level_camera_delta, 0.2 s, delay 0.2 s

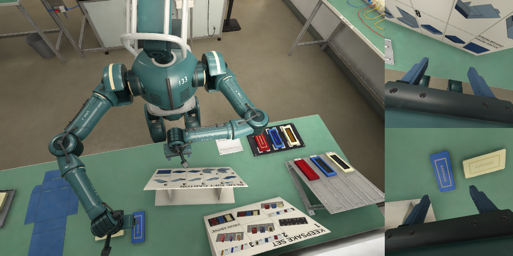R -276 841 -13, 0 100 -2, -99 0 -14, 82. L -57 783 265, 0 100 0, -98 0 -18, 82. Base. Camera 990, 1 88 47, 100 -1 0

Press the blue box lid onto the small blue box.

R518583487501501500500 L500500500500500500500 B500500500
